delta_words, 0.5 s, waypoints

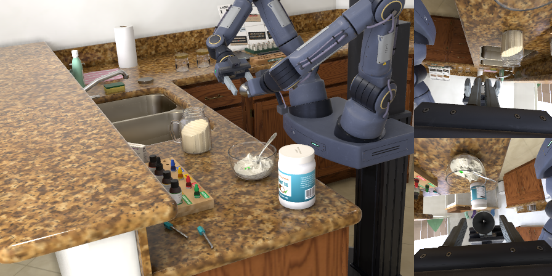R 86 495 1667, 35 46 -81, 92 -1 39, 62. L 109 496 1617, -35 46 81, -92 0 -40, 6. Base. Camera 732, -3 37 93, 100 7 0

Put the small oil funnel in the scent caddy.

R down 1 tipaway 0 close 40 L right 0 close 6 B500500500
